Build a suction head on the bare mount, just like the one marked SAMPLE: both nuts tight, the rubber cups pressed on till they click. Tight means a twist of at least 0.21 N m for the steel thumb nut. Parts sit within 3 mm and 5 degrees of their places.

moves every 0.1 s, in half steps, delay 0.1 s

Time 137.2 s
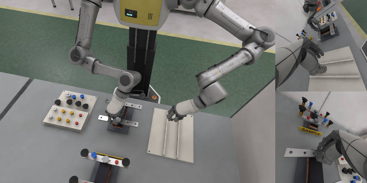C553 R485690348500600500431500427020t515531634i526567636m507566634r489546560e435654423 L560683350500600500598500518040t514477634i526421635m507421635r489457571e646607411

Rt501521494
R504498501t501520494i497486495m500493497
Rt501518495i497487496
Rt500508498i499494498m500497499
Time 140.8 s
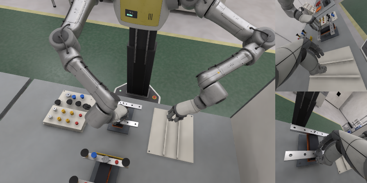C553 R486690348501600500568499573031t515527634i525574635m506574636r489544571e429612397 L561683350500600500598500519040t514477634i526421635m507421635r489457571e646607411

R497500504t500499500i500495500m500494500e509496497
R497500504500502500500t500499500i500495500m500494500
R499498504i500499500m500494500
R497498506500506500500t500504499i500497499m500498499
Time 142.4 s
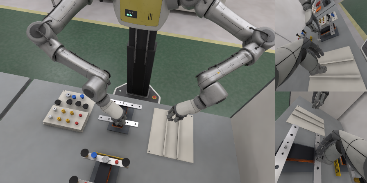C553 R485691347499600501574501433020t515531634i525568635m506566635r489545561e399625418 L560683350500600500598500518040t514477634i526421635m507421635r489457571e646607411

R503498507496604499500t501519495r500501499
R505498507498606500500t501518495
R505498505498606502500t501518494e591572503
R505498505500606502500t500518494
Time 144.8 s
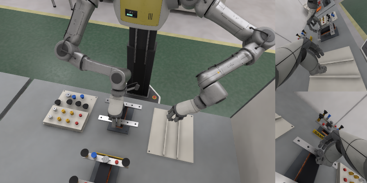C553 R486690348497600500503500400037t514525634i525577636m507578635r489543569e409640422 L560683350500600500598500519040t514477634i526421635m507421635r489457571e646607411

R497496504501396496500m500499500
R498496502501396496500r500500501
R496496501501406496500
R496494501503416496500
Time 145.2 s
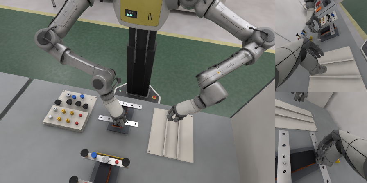C553 R487691348498600499566501425036t514525634i525577636m507577635r489543571e399625418 L561683350500600500598500519040t514477634i526421635m507421635r489457571e646607411

R494494499503422496500
R494494497500426498500
R498494498500426498500e545504473
R500494502502416500500
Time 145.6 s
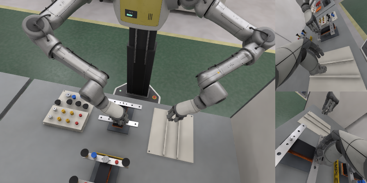C553 R486691348500600498597500476036t514525634i525577636m507577635r489543571e402605408 L561683350500600500598500518040t514477634i526421635m507421635r489457571e646607411

R499496506504402501500
R503496505504396501500
R506496503504396501500
R503496505504426501500
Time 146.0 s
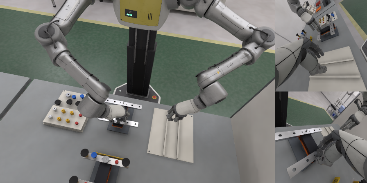C553 R486690348501600499585500553036t514525634i525577636m507577635r489543571e424612399 L560683350500600500598500518040t514477634i526421635m507421635r489457571e646607411

R501496506502468500500
hold
hold
hold
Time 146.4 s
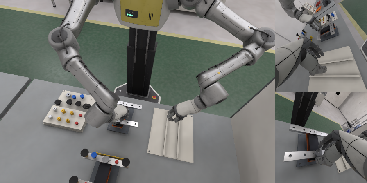C553 R486690348502600500570499572036t514525634i525577636m507577635r489543571e428612398 L561683350500600500598500519040t514477634i526421635m507421635r489457571e646607411

R500498502
Rt500501500i500496499m500498500
R500498502t501504500i500494499m500495500
R497500504500502500500i500495500
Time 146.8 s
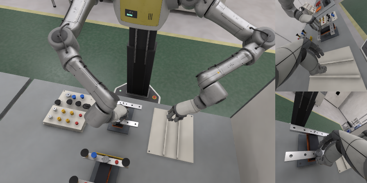C553 R486690348501600500570499572035t514525634i525576635m507577635r489543571e429612397 L561683350500600500598500518040t514477634i526421635m507421635r489457571e646607411

Ri500497500m500495500
R497500504t500503500i500496500m500495500
R499500504500502500500i500496500m500495500
Rt500503500i500496500m500495500
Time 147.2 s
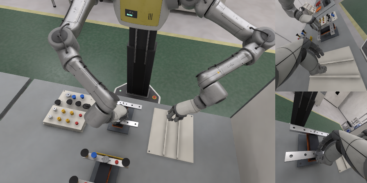C553 R486690348501600500570499571025t515529634i525570635m507570635r489543571e429612398 L561683350500600500598500519040t514477634i526421635m507421635r489457571e646607411

R497500504500504500500t500499500i500502500m500495500
R498500502500506500500t500502500i500499500m500499500
R498498502500512500500t501510498i499495499m500497498r500500498
R497498504498528500500t501516496i499492498m499494497r500500497
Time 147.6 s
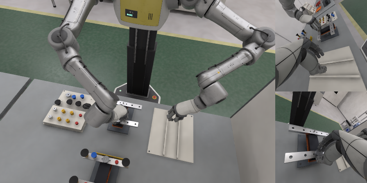C553 R486691348501600501573499568023t515529634i526569635m507567636r489543571e427612398 L561683350500600500598500519040t514477634i526421635m507421635r489457571e646607411

R497500504498560500500t501514496r500500497e436498522
R497498504500590500500t501515496i499493498r500500497
R495498505500600500500t501517495i499492497m500494497r500500497
R495500505498598500500t501519495i499490497m500492497r500500497
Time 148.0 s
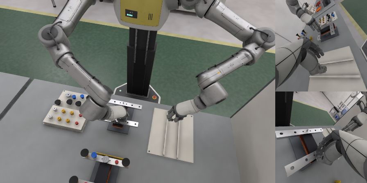C553 R486691348499600500595500533020t515530634i526568635m506566635r489544568e415611402 L561683350500600500598500518040t514477634i526421635m507421635r489457571e646607411

R497500506498590498500t501518495r500501497
R499500508499582496500t501518495i498490497r500501497e454514535
R501500508498580498500t501518495r500501497e465562549
R503500509498584500500t501518494r500501497e482598558
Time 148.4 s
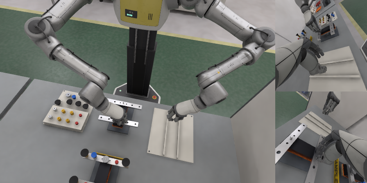C553 R486691347499600500594501465020t515531634i526568635m507566635r489544564e401610410 L561683350500600500598500519040t514477634i526421635m507421635r489457571e646607411

R503498509496590499500t501518494
R503498509496598499500t501518494r500501499
R505500507498602500500t501518495m500492496r500501499
R505500505498604500500t501517495
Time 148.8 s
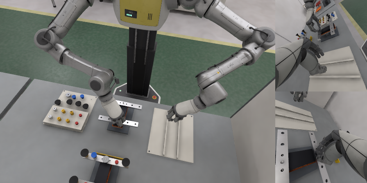C553 R485691348499600500551501414020t515531634i526569635m506566635r489546561e401632421 L560683350500600500598500518040t514477634i526421635m507421635r489457571e646607411

R505500505498604500500t501517495e589572503
R505498505498604502500t501518495
R506498503500606502500t500518495e609536480
R506498503500606502500t500518495
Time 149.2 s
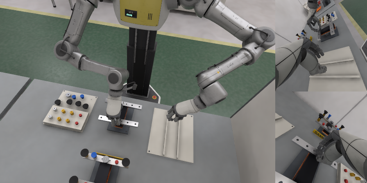C553 R485691348500600500476500403020t515531634i526568635m507566635r489546560e418648424 L560683350500600500598500518040t514477634i526421635m507421635r489457571e646607411

R506498503499594504500t500518494e613518480
R506498503499556504500t500518494
Rt500518494
Rt500517495
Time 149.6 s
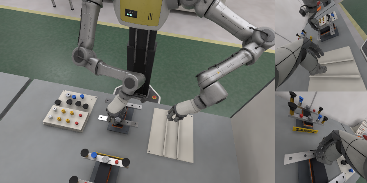C553 R485691348500600500423500437020t515531634i526569635m507566635r489546560e437653421 L561683350500600500598500518040t514477634i526421635m507421635r489457571e646607411

R504498501500500500500t500517495
Rt500512497i499493498m500494498
Rt500504499i500498499m500498499
Rt500499500i500501500m500501500
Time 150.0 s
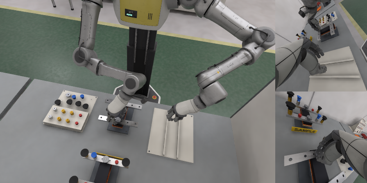C553 R485691348499600500422499438020t515531634i526569635m507567635r489546560e438653421 L560683350500600500598500518040t514477634i526421635m507421635r489457571e646607411

R504498501500498500500
R502496500500496500500t500499500
R502494500500490500500t500499500i500501500m500500499
R502494502500476500500t500497500i500503500m500502500
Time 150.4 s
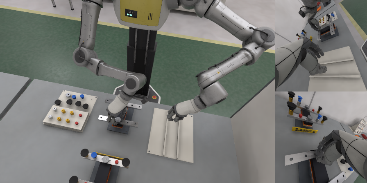C553 R486691348499600500423499437024t515530634i526571635m507569635r489546560e438652421 L561683350500600500598500519040t514477634i526421635m507421635r489457571e646607411

R500494502500442500500t499495500i500506500m500507500r500499504
R498496502500414498500m500508500r500497506e402470504
R497498504500402498500t500498500r500497507
R495498503500398498500m500501500r500499506
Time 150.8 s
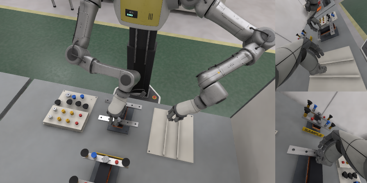C553 R486690348498600500454499411034t514525634i526576635m507576635r489545564e425649421 L561683350500600500598500519040t514477634i526421635m507421635r489457571e646607411

R497498504500398498500r500500505e404440504
R497496504501400496500
R498496502501400496500r500500502
R498498502501400496500e450402469
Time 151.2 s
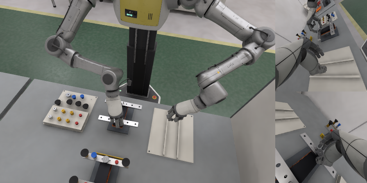C553 R486690348498600500528500404036t514525634i526577635m507577635r489543570e405637422 L561683350500600500598500519040t514477634i526421635m507421635r489457571e646607411

R498498502501404496500
R496494499503410496500
R494494499503418496500e520392441
R494494497500424498500
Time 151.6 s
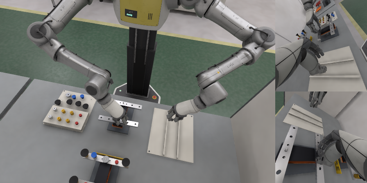C553 R486691349499600499585501447036t514525634i526577635m507577635r489543571e399614413 L560683350500600500598500519040t514477634i526421635m507421635r489457571e646607411

R500494500500424500500e546496469
R502492502502414500500
R499494504504402499500
R501496504504398499500
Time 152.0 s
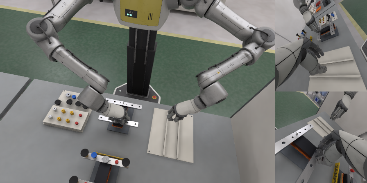C553 R486690348499600498600501505036t514525634i526577635m507577635r489543571e407609406 L561683350500600500598500519040t514477634i526421635m507421635r489457571e646607411

R503496505502408498500
R503496505502446500500
R499496506502482502500
R497496506
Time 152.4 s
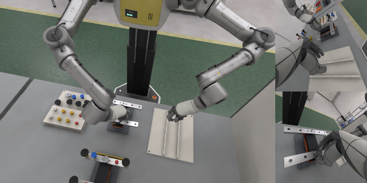C553 R486690348502600499578499562036t514525634i526577635m507577635r489543571e424612399 L561683350500600500598500518040t514477634i526421635m507421635r489457571e646607411

hold
hold
R500500502t500499500
Rt500502500i500496500m500496500
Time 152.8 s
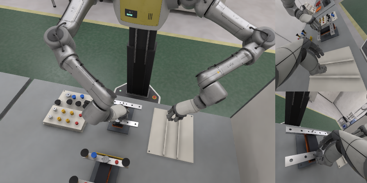C553 R486690348501600500578499562036t514525634i526577635m507577635r489543571e424612399 L560683350500600500598500518040t514477634i526421635m507421635r489457571e646607411

R499500504t501503500i500495500m500495500
R497500504i500495500m500495500
R497500504500502500500t500503501i500495500m500495500
R497500504i500495500m500495500
